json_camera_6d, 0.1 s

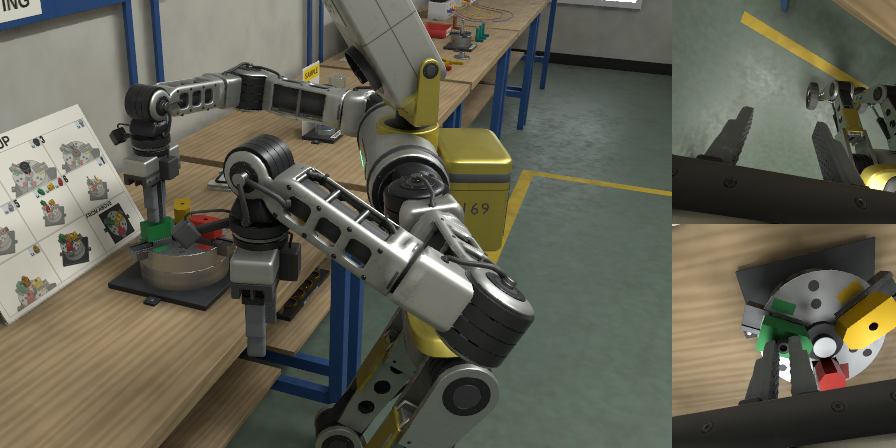R -330 -19 1385, -2 91 42, 35 -38 85, 12. L -89 127 908, -2 90 43, 10 -42 90, 62. Base. Camera 725, 2 -90 -43
{"right": {"position": [-0.330, -0.019, 1.385], "rotation": [-0.935, -0.170, 0.312, 0.354, -0.383, 0.853], "gripper": 0.012}, "left": {"position": [-0.089, 0.127, 0.908], "rotation": [-0.995, -0.064, 0.078, 0.098, -0.422, 0.901], "gripper": 0.062}, "base": [0.000, 0.000, 0.000]}

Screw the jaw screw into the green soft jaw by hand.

{"right": {"position": [-0.331, -0.019, 1.386], "rotation": [-0.625, -0.342, 0.702, 0.780, -0.250, 0.573], "gripper": 0.000}, "left": {"position": [-0.089, 0.127, 0.908], "rotation": [-0.995, -0.064, 0.078, 0.098, -0.422, 0.901], "gripper": 0.062}, "base": [0.000, 0.000, 0.000]}
